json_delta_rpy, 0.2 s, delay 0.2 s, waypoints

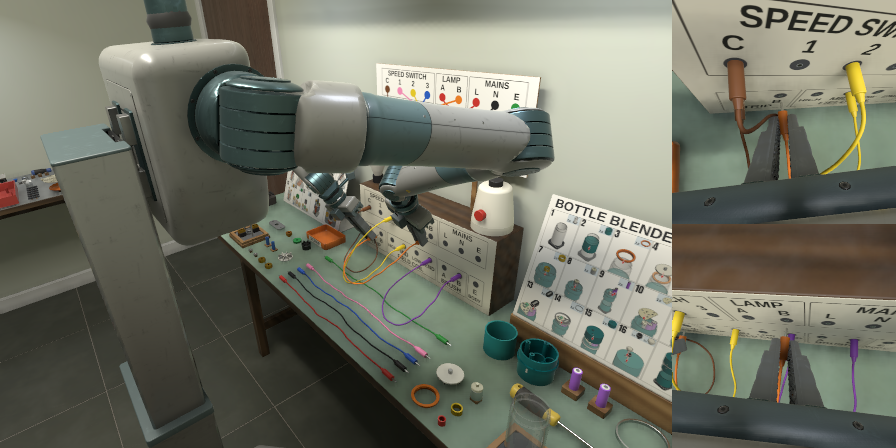R 614 7 987, 50 18 -85, -1 -98 -21, 11. L 612 233 908, 50 -27 -82, 0 -95 31, 11. Camera -159 -741 1592, 49 74 -45, 81 -58 -7

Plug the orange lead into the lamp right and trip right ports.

{"right": {"position": {"x": 12.4, "y": 0.1, "z": 0.7}, "rotation": {"roll": 0.1, "pitch": 0.0, "yaw": -0.8}, "grip": 0.00}, "left": {"position": {"x": 12.2, "y": 0.3, "z": -0.5}, "grip": 0.00}}
